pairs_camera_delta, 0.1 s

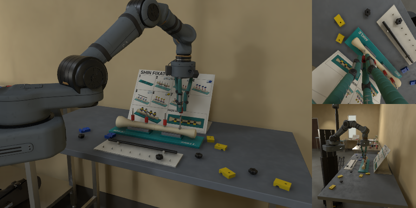R 107 19 1019, -2 97 26, -38 23 -90, 14. Base. Camera 1273, 2 -97 -26

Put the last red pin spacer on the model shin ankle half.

position x=+0 y=+3 z=+0 grip=-6 | base forward=+0 left=+0 turn_left=+0.0
